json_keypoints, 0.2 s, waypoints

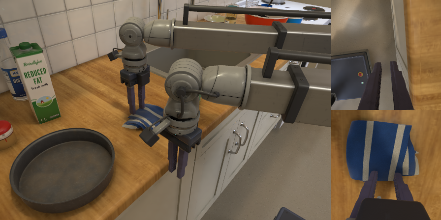R 745 312 947, 0 0 -100, -2 100 0, 28. L 501 422 947, 1 0 -100, 100 -4 1, 14. Camera 282 734 1398, 51 -62 -59, -76 -65 3
{"right": {"points": [745.4, 312.1, 1066.7, 745.8, 287.7, 946.7, 745.1, 335.9, 946.6]}, "left": {"points": [499.8, 422.2, 1066.7, 517.9, 421.3, 946.8, 483.5, 422.7, 946.6]}}

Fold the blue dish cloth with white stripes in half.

{"right": {"points": [745.6, 312.0, 1062.3, 746.0, 287.6, 942.4, 745.2, 335.8, 942.2]}, "left": {"points": [499.4, 422.3, 1062.3, 517.5, 421.5, 942.5, 483.1, 422.9, 942.2]}}
